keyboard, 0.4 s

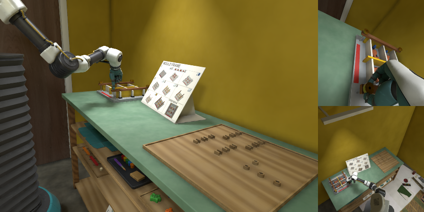R -274 253 1295, 0 100 0, -16 0 99, 10, tips 13 29 124, 16 64 125, 7 44 63, -10 41 57, -22 41 52. Base. Camera 1126, 1 27 96, 100 -5 0

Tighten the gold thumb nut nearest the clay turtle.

> s1 e2 x10
